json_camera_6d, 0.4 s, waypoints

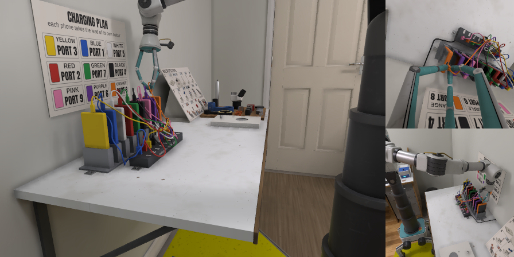R -171 -163 1000, -2 100 6, -41 4 -91, 1, tips 0 -11 197, 3 3 198, -4 3 198. Base. Camera 286, -2 -97 -25
{"arm": {"position": [-0.171, -0.163, 1.000], "rotation": [0.911, 0.044, -0.409, -0.411, 0.044, -0.911], "gripper": 0.001, "thumb": [0.000, -0.011, 0.197], "index": [0.003, 0.003, 0.198], "middle": [-0.004, 0.003, 0.198]}, "base": [0.000, 0.000, 0.000]}

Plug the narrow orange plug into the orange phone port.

{"arm": {"position": [-0.171, -0.159, 1.001], "rotation": [0.914, 0.016, -0.405, -0.405, 0.060, -0.912], "gripper": 0.040, "thumb": [0.000, 0.013, 0.187], "index": [-0.028, -0.016, 0.179], "middle": [0.028, -0.016, 0.179]}, "base": [0.000, 0.000, 0.000]}
